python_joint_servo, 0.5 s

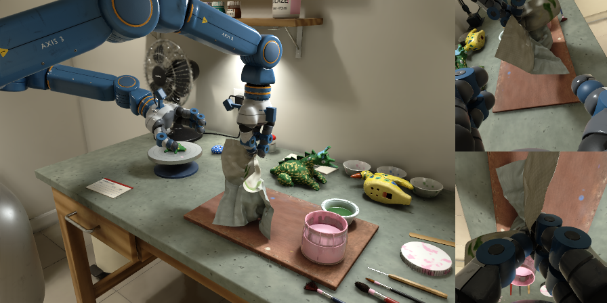R joints -1 63 -32 48 8 72 -16, 611 -305 195, -9 0 -100, 100 0 -9, 0, tips 0 -4 115, 18 7 119, -18 9 120. L joints 28 85 61 80 -30 32 1, 574 -115 199, 11 -91 -40, -97 0 -26, 80, tips 0 52 116, 15 -51 117, -15 -51 117. Torso joints 253. Camera -23 -741 491, 72 59 -37, 63 -78 -1
right.servo_j([-0.024, 1.106, -0.557, 0.844, 0.140, 1.263, -0.275])
right.gripper.move(0.000)
right.move_thumb(0.000, -0.004, 0.115)
right.move_index(0.018, 0.007, 0.119)
right.move_middle(-0.018, 0.009, 0.120)
left.servo_j([0.486, 1.488, 1.068, 1.391, -0.515, 0.551, 0.014])
left.gripper.move(0.080)
left.move_thumb(0.000, 0.052, 0.116)
left.move_index(0.015, -0.051, 0.117)
left.move_middle(-0.015, -0.051, 0.117)
torso.move(0.253)

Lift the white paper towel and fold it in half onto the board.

right.move_thumb(0.000, 0.003, 0.111)
right.move_index(0.015, 0.002, 0.116)
right.move_middle(-0.016, 0.002, 0.117)
left.gripper.move(0.081)
